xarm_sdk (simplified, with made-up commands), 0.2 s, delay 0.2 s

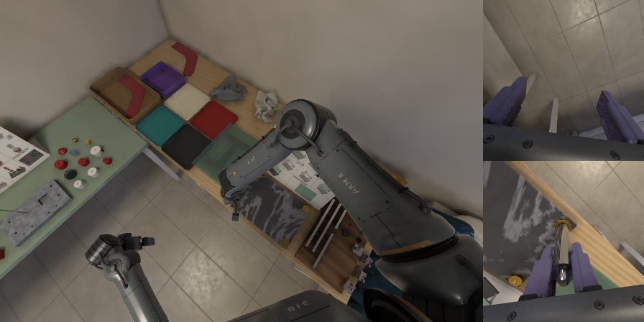R 369 -35 152, 0 0 -100, 5 100 0, 24. L 304 396 162, 0 0 -100, 0 100 0, 94. Base. Head -17 68. Camera 215 -17 987, 36 -11 -92, -30 -96 0
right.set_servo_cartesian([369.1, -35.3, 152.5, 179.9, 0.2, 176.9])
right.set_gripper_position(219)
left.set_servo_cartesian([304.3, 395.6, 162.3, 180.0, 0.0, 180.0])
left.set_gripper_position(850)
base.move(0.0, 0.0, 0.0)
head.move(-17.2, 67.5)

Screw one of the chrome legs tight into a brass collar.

right.set_servo_cartesian([368.8, -36.2, 152.4, 180.0, 0.1, 133.9])
right.set_gripper_position(119)
left.set_servo_cartesian([304.4, 395.1, 162.4, 180.0, 0.0, 180.0])
base.move(0.0, 0.1, 0.0)
